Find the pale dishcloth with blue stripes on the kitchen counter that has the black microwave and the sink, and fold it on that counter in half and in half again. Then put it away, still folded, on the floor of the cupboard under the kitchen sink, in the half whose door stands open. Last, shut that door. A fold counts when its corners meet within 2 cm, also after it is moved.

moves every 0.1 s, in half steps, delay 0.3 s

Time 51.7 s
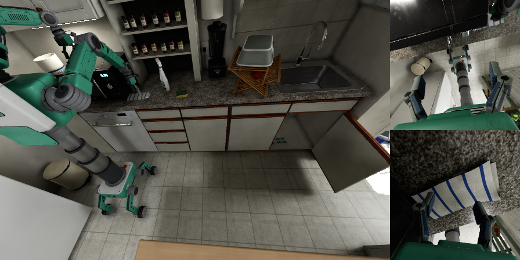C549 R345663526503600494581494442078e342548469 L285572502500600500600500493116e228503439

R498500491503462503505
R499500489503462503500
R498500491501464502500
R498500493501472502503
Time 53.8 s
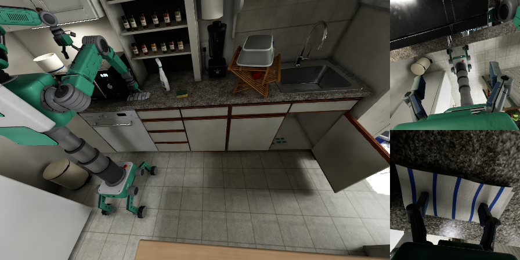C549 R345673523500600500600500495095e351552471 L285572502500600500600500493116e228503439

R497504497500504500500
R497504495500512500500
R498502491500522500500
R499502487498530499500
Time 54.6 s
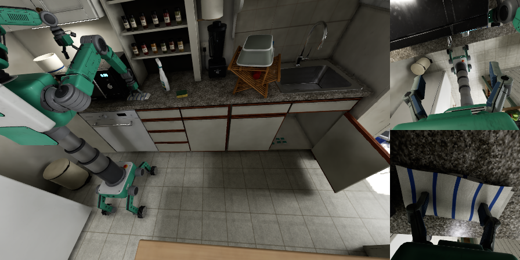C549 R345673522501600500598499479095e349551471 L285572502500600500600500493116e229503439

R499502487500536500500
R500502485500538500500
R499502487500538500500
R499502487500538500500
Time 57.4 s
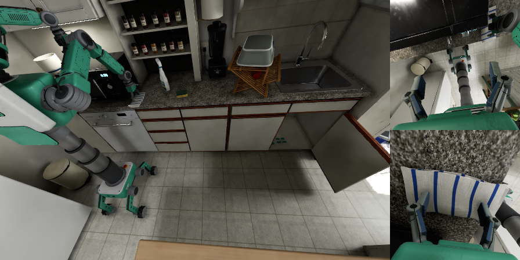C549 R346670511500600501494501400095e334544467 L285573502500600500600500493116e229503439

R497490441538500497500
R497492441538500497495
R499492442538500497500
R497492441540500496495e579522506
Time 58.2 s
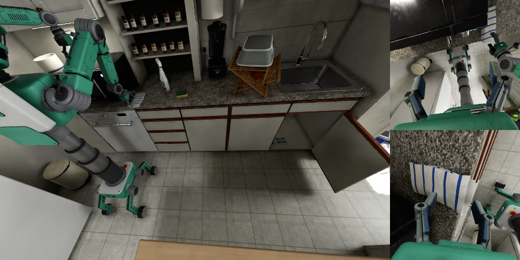C549 R346664489504588547494548412072e360533461 L285572502500600500600500493116e228503439

R499518504523500498500
R498524516517500498497
R500526523515500498500
R500528523515500498500
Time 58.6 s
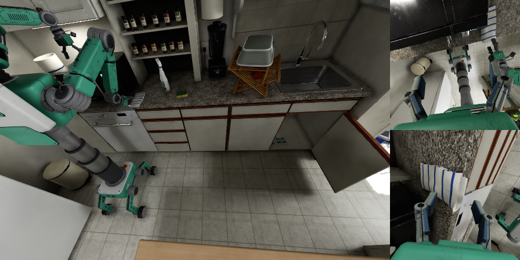C549 R345665483505575566495566425072e366544466 L285572502500600500600500493116e228503439

R501522519513500499500
R500516515510500501500
hold
R498500499
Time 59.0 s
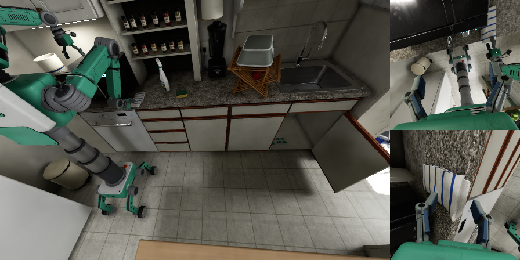C549 R345672488505567574495574433069e365556470 L285572502500600500600500493116e228503439

hold
hold
hold
hold
R499498502
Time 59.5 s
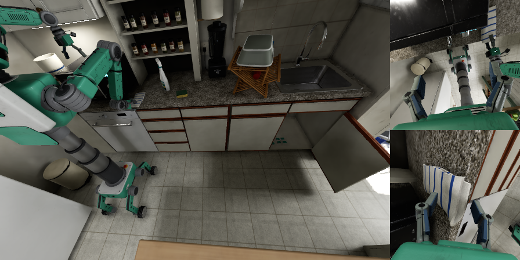C549 R346673490505565576495576436069e366560471 L285572502500600500600500493116e228503439

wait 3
R499496498501500498473
R499496498501500498460
R497492497502500499460
R497490497502500501460
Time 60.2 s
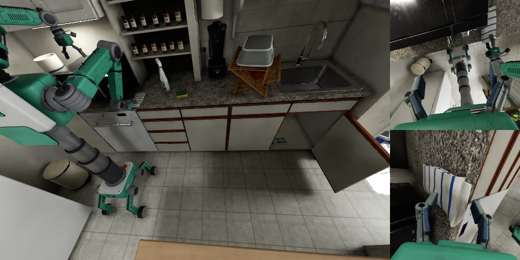C549 R346674490505565576495576436069e366560471 L285572502500600500600500493116e228503439

R496488499500500500500
R498486499
hold
R499492498498500499460
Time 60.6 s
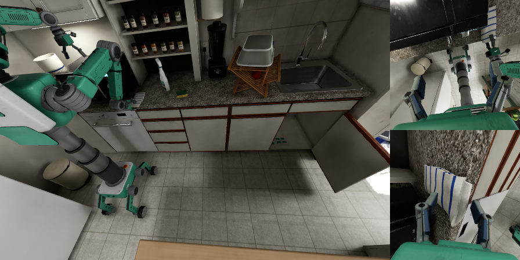C549 R346673490506564577496577436069e365560471 L285572502500600500600500493116e228503439

R498488499492500500460e493474494
R497480503485500502471
R498470508475500502500
R497464512467500502500
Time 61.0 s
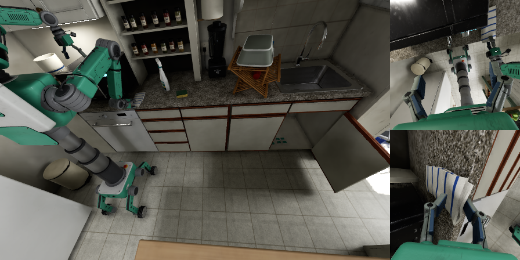C549 R346671490506565576496576436028e365558471 L285572502500600500600500493116e228503439

R498462516465500501500
R498464522465500501500
R500468531464500503500
R499472537464500503500
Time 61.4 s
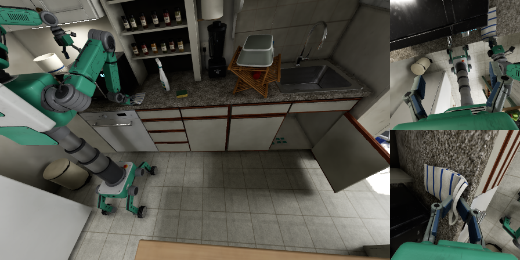C549 R346666492505576564495564424005e365543466 L285572502500600500600500493116e228503439

R498476541464500503500
R497478543464500503500
R497484545464500503500
R498490547462500503500
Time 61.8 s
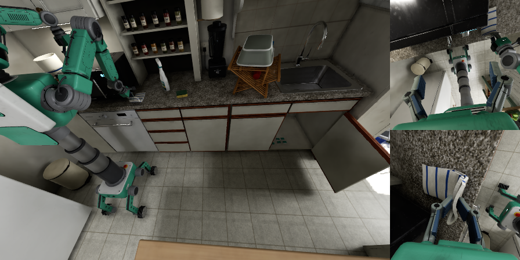C549 R346660499503590543494543410005e357529459 L285572502500600500600500493116e228503439

R498498549462500503500
R498504549464500503500e462568534
R499510545465500501500e498574539
R502512542467500502500e522578541
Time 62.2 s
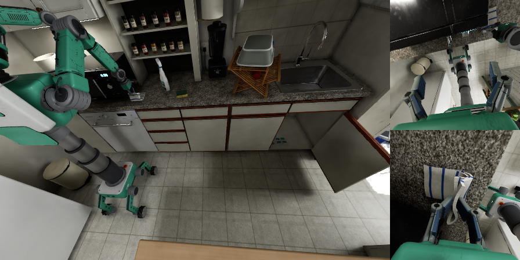C549 R346657509501598518493518402005e336529459 L285572502500600500600500493116e228503439

R503516536467500502500e533588542
R504516534468500502500
R502520532470500503500
R500520531470500503500
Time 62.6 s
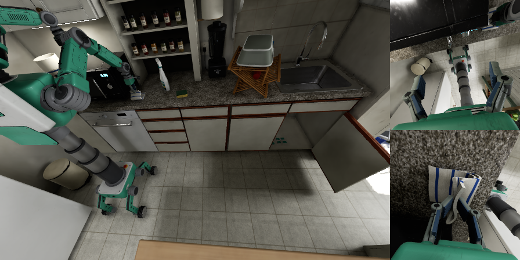C549 R346659519500600495493495400005e332543466 L285572502500600500600500493116e229503439

R500518525475500502500
R500512516481500501500
hold
hold
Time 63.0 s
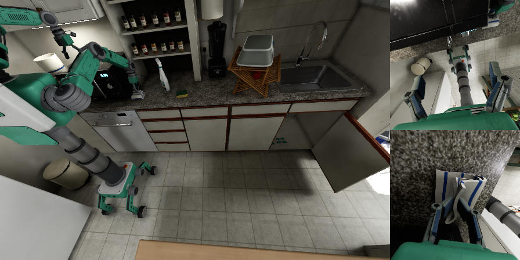C549 R347664527498595470494470405005e339564473 L285572502500600500600500493116e228503439

R497494495500500500500
hold
hold
hold
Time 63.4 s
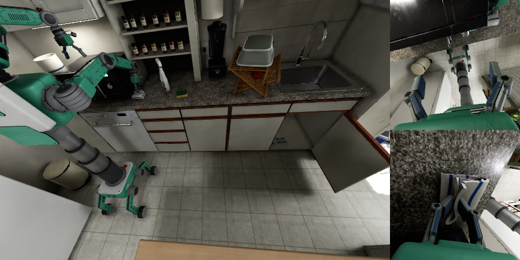C549 R347666530498592462494462408005e342576475 L285572502500600500600500493116e228503439

hold
R498494493
hold
hold
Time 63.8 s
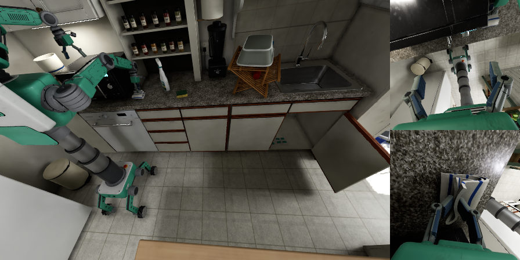C549 R347666530498592462494462408005e342577475 L285572502500600500600500493116e228503439

R497496495
hold
hold
R495494503
R494494509500500500514
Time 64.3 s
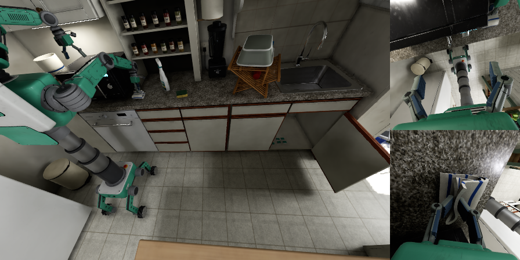C549 R347666530498592462494461408005e342576475 L285572502500600500600500493116e228503439

hold
R499498498
hold
R497496495500500500515
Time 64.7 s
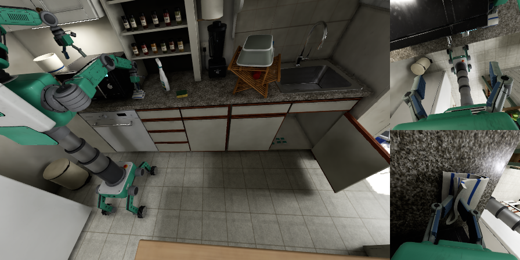C549 R347666531498592462494462408005e342578475 L285572502500600500600500493116e228503439

hold
hold
hold
R499494496500500500503
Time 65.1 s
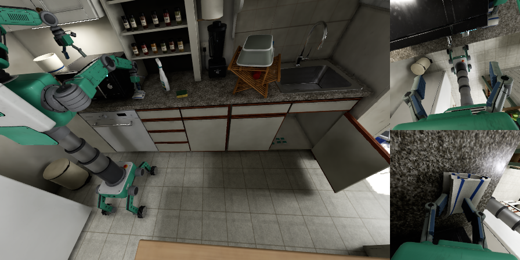C549 R347666532498592462494461408035e343579475 L285572502500600500600500493116e228503439

R499488498504500499500
R498480499511500499505
R498470501516500500500
R498466501519500499493
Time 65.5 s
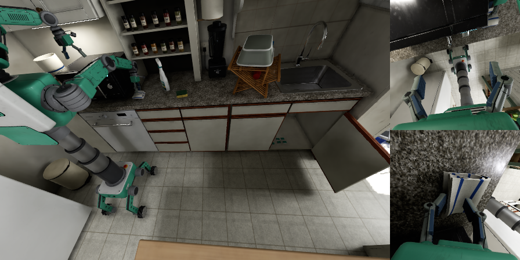C549 R347666532498592462494461408038e343579475 L285572502500600500600500493116e228503439

R501472498523500498500
R500482492525500498476
R501490482527500499500
R500496475530500497470
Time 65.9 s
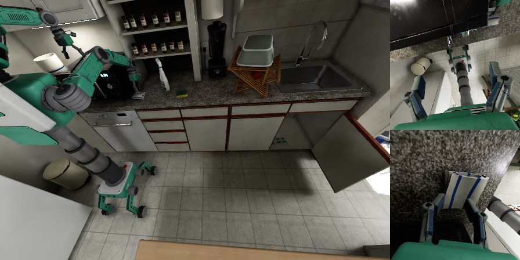C549 R347661533498596473493473404043e340567474 L285572502500600500600500493116e228503439

R502500476525500498500
R501500482519500499500
R499498489511500499500
hold
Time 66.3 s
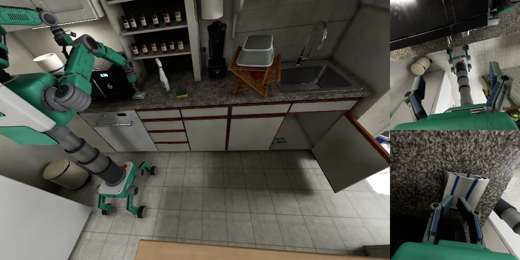C549 R347660530499600491493491401010e336551470 L285572502500600500600500493116e228503439

R499496498
hold
hold
hold
R498496499
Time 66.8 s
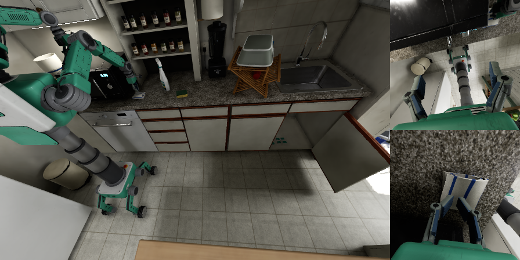C549 R347660527500600500493500400010e335545468 L285572502500600500600500493116e228503439

R500496500
hold
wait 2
R499514498
R501532498502502501500
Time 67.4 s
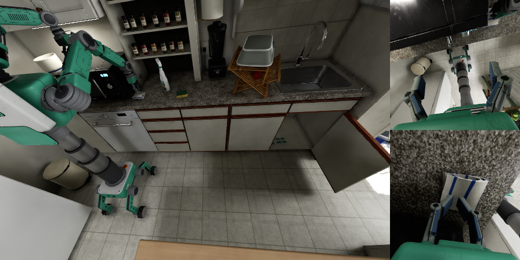C549 R348660528500600500493500400010e336546468 L285572502500600500600500493116e228503439

R501534498502504501500
R501524498
R499518498
R499518496
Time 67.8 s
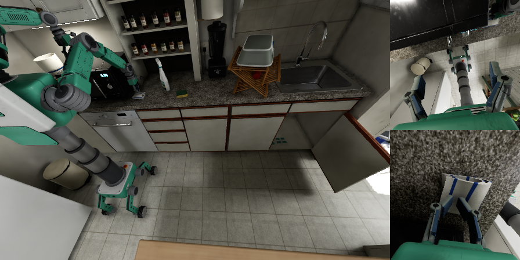C549 R348665528500600500492500400010e336548469 L285572502500600500600500493116e228503439

R499510498
R499502496
R497500489
R497500481
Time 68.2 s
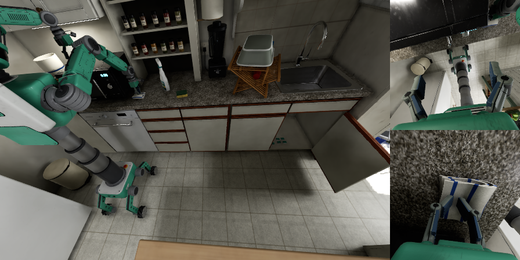C549 R348670528500600500491500400010e337552470 L285572502500600500600500493116e228503439

R495498470
R496498462498498499500
R495500457
R495500457
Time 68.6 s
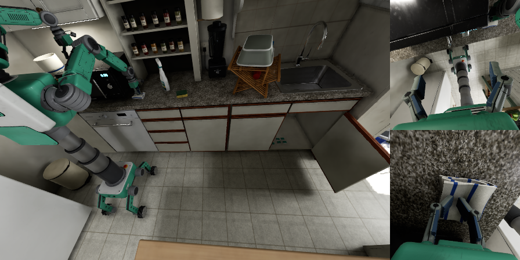C549 R348670526500600501491501400010e336551470 L285572502500600500600500493116e228503439

R495498457
R497500458
R497500458500498500500
R495500457
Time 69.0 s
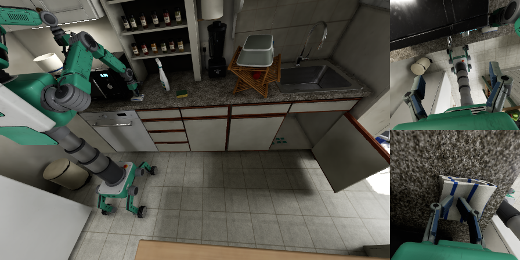C549 R347670518500600500492500400010e336547468 L285572502500600500600500493116e228503439

R494498459
R497498458
R497500458
R496500460
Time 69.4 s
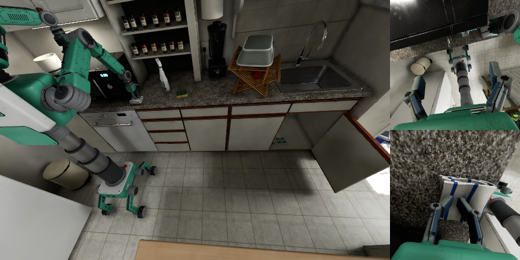C549 R347670510500600501493501400010e336543467 L285572502500600500600500493116e228503439

R495500466
R495498472
R496498482
hold
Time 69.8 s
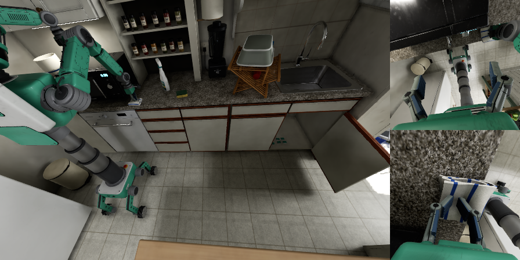C549 R347670502500600501493501400010e337539465 L285572502500600500600500493116e228503439

hold
hold
R499486498
R499470498
R497452497
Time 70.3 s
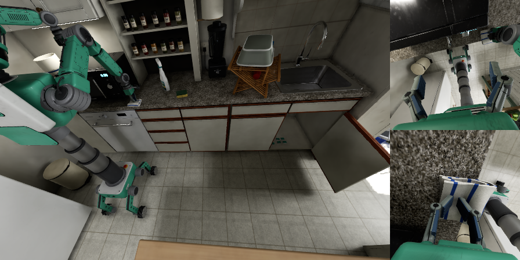C549 R346670500500600500493500400010e337538465 L285572502500600500600500493116e228503439

R497440495
R498436493
R499444489504500499503
R497464479516500500500
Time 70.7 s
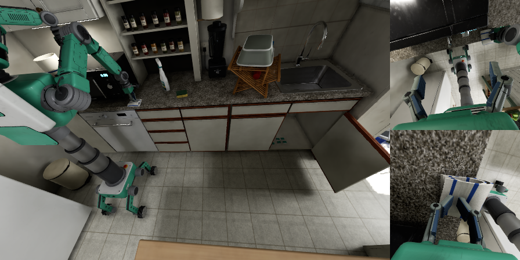C549 R346665500500600500493500400010e337534462 L285572502500600500600500493116e228503439

R496482466529500499507
R497492458536500497500
R496496453538500496511
R496496453538498497500
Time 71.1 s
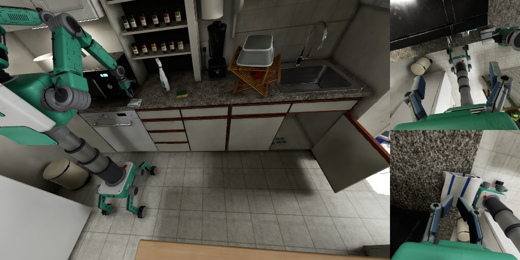C549 R346654498500600503493503400010e337524456 L285572502500600500600500493116e229503439

R498498454538498497505
R498502458538500497500
R497508464538500497520e545548532
R496516476538500497500e527570546
